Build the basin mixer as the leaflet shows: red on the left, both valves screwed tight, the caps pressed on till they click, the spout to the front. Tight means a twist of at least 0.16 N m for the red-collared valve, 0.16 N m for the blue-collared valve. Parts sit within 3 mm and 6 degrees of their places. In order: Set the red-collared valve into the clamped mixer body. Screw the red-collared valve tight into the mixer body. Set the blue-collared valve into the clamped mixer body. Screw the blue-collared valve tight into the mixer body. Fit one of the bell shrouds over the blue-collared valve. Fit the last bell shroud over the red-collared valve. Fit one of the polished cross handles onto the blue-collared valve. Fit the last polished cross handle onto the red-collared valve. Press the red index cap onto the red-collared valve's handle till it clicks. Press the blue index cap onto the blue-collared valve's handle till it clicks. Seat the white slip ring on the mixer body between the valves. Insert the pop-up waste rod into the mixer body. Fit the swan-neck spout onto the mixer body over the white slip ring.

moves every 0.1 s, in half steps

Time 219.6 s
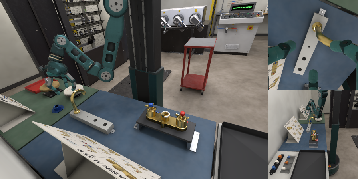C532 R398586404501600499565501576067t500458653i536521653m464521653e453578424

R489514533
R496522511503504500500
R500516500
R502506499501500502500
hold
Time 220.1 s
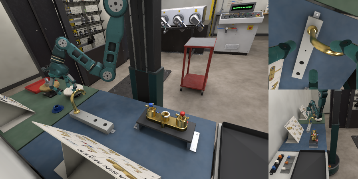C532 R397590407500600500567500574067t500458653i536521653m464521653e455578425

hold
R499516498t500505500i495497500m505497500
R500538497
R500564497t500506500
R500582497t500506500i495497500m505497500
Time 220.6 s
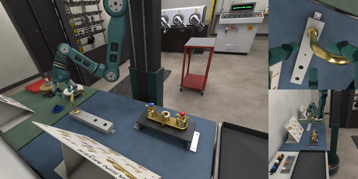C532 R396600407500600500567500574057t500463653i532518653m468518653e460580425

R502588499t500506500i495497500m505497500
R500582500t500506500i495497500m505497500
R500560500t500506500i495497500m505497500
R500536500t500506500i495497500m505497500
R500516500t500506500i495497500m505497500
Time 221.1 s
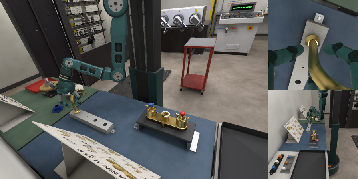C532 R396616407500600500567500574038t500473653i524514653m476514653e469582426

Rt500506500i495497500m505497500
Rt500506500i495497500m505497500
Rt500506500i495497500m505497500
Rt500506500i495497500m505497500
Rt500506500i495497500m505497500
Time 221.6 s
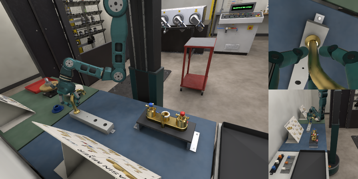C532 R396616407500600500567500574021t500482653i517510653m483510653e470582426

Rt500506500i495497500m505497500
Rt500506500i495497500m505497500
Rt500503498i496497498m504497498
Rt500509495i488493493m512493493
Rt500515491i481489487m519489487
Rt500517491i479488486m521488486
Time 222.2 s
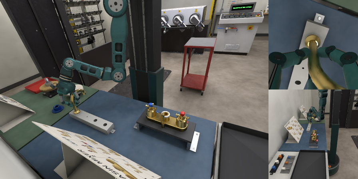C532 R397616407500600500567500574014t500486652i514508653m486508653e470582426

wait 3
Ri480488487
R500490500
R500480500
R500458500
R500444500
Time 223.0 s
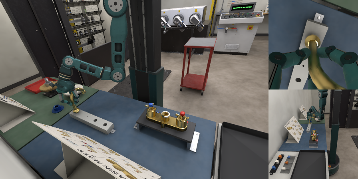C532 R397612407500600500567500574014t500486652i514508652m486508652e468582426

R500444500
R500458500
R500476500
R500492500
hold
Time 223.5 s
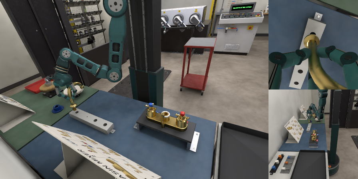C532 R396603407500600499567501574014t500486652i514508652m486508652e464581426

hold
B499500499
B496500495
B492500488
B488500481
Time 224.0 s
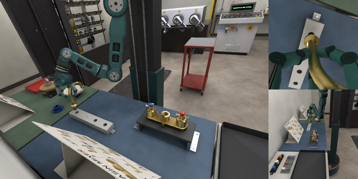C532 R397603409500600500568500573014t500486652i514508652m486508652e465581427

B483500474
B478501468
B474501462
R503498503 B471501458
B467502452
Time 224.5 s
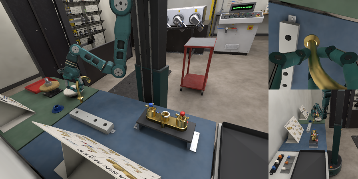C532 R402603429500600500576500565014t500486652i514508652m486508652e471581440

R501498502 B463502445
B459503442
B456503438
B453503434
B451504431
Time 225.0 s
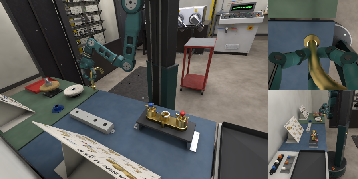C532 R416603465500600500588500547014t500486652i514508652m486508652e486581461

B448504427
B445505425
R503498500 B442505422
B441505421
B440505420
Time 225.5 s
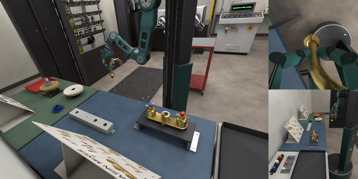C532 R447603507500600500598501520014t500486652i514508652m486508652e513581483

B438505417
B437506416
B437506415
B436506415
B436506416
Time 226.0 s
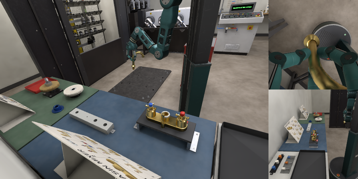C532 R494603542499600500599501489014t500486652i514508652m486508652e549581497

B437506415
B438506416
B438506417
B439505420
B441505421
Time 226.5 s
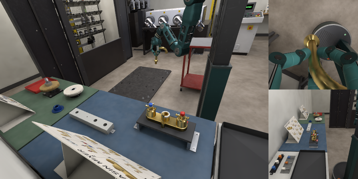C532 R550603559499600500591501458014t500486652i514508652m486508652e588581500

B443505423
B445505426
B446505430
B449504434
B452504439
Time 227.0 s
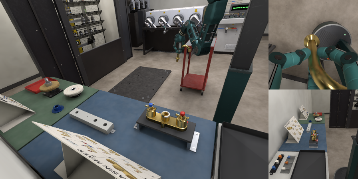C532 R602603559499600500575501434014t500486652i514508652m486508652e621581492

B456503443
B458503447
R496498501 B462503452
B465502457
B470502464
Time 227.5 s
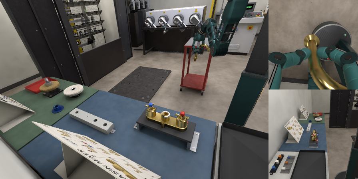C532 R639603550499600500559501419014t500486652i514508652m486508652e644581480

Rt500515492m521489487 B473501470
B477501475
B481501480
B486501484
R496500501 B490501489
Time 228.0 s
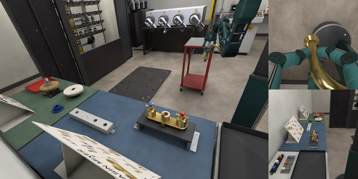C532 R657603542499600501550501414014t500486652i514508652m486508652e655581472

B494501494
hold
hold
hold
R500498500
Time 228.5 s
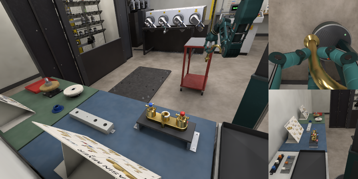C532 R658603541500600500550501413014t500486652i514508652m486508652e656581470

hold
hold
hold
hold
hold
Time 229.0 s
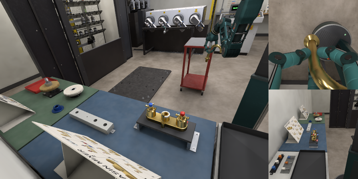C532 R658603541500600500550501413014t500486652i514508652m486508652e656581470

R484498509500496500500 B500500500
R462500517499490498500
R435500526497482500500
R415498532497478500500
R401498531497476500500
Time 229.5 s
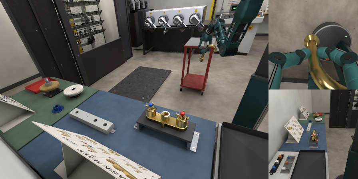C532 R646603546500600499559499419014t500486652i514508652m486508652e653580476

R393498525498474501500
R388496519498474501500
R387496511500474500500t500514493m521489487
R388496503499476498500m521489487
R387494496499476498500m521489487
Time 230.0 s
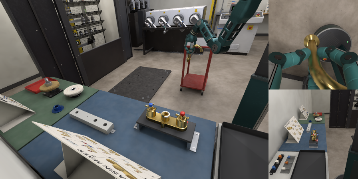C532 R616603550501600497576497436014t500486652i514508652m486508652e644576484

R388492487498476501500m521489487
R388492482498476501500m521489487
R392492473500476500500m521489487
R392492468500476500500m521489487
R394492461499478498500m521489487
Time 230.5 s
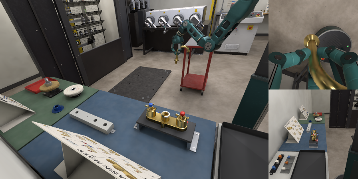C532 R587602545503600497589496454014t500486652i514508652m486508652e631573488

R397490456499478498500m521489487
R399490451500478500500m521489487
R401488444500478500500m521490487
R406488438499478498500m521490487
R409488432499478498500m521490487
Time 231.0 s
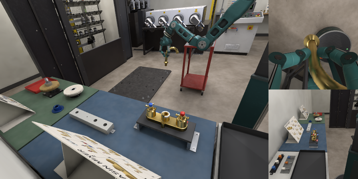C532 R560599531505600497596494473014t500486652i514508652m486508652e617568487

R414488429500478500500m521490487
R416488424500480500500m521490487
R420486421500480500500m521490487
R426486415500480500500m521490487
R431486412500480500500m521490487
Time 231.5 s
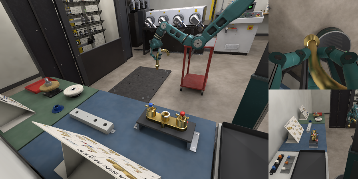C532 R538597511507600498599493492014t500486652i514508652m486508652e605563480

R435486411500480500500m521490487
R439484405499480498500i479488486m521490487
R445484403502480499500m521490487
R449484399502480499500m521490487
R455484397500480500500m521490487
